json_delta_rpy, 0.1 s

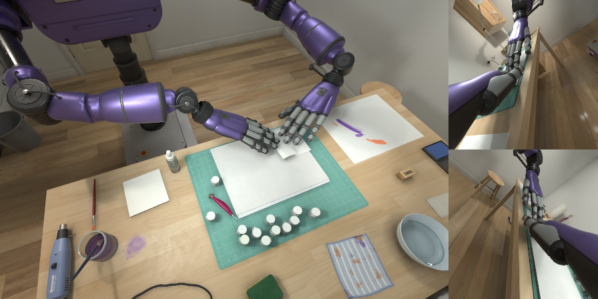R 713 387 710, 25 8 -97, 33 93 16, 53, tips 97 182 130, 46 252 168, 7 269 177, -31 254 171, -69 210 155. L 712 743 698, 20 -16 -97, -40 88 -23, 52, tips 98 -182 130, 47 -251 169, 7 -269 178, -31 -253 171, -69 -214 149. Camera 1175 149 1507, -50 19 -84, 35 93 1

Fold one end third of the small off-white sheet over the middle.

{"right": {"position": {"x": 0.0, "y": -0.1, "z": -1.5}, "grip": 0.31}, "left": {"grip": 0.30}}
